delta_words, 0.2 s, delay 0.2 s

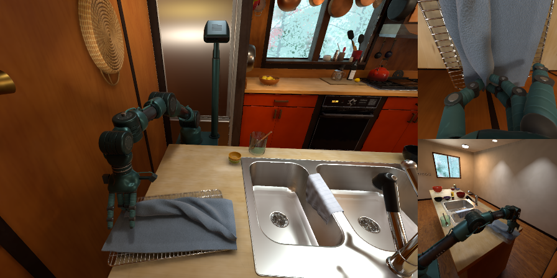R -279 551 447, 0 99 -13, 3 -13 -99, 4, tips 0 -15 144, 35 87 141, 12 11 146, -12 4 146, -35 86 141. Camera 1552, 0 52 85, 100 0 0

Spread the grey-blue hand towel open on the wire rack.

R left 1 up 8 near 3 tipaway 0 close 4t500512495i500495502m500492497r500491496l500492503
